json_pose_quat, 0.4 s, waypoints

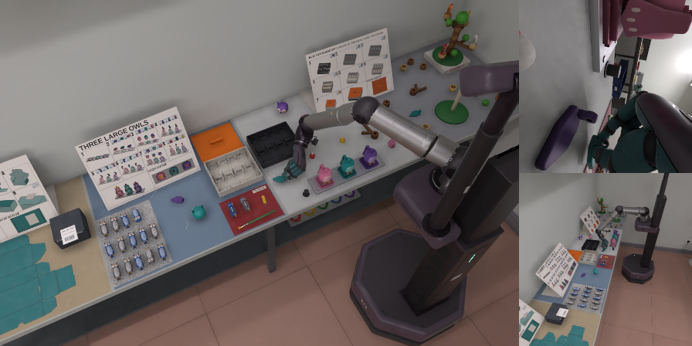R 478 432 27, 1 82 -57, -100 1 0, 0, tips 15 37 124, 16 59 125, 7 44 67, -10 41 59, -21 40 54. Base. Camera -463 922 1526, 54 -21 -81, -43 -90 -5
{"arm": {"position": [0.478, 0.432, 0.027], "rotation": [0.329, -0.625, 0.628, 0.326], "gripper": 0.000, "thumb": [0.015, 0.037, 0.124], "index": [0.016, 0.059, 0.125], "middle": [0.007, 0.044, 0.067], "ring": [-0.010, 0.041, 0.059], "little": [-0.021, 0.040, 0.054]}, "base": [0.000, 0.000, 0.000]}

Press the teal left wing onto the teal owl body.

{"arm": {"position": [0.477, 0.432, 0.061], "thumb": [0.016, 0.042, 0.122], "index": [0.016, 0.055, 0.124], "middle": [0.007, 0.044, 0.066]}}
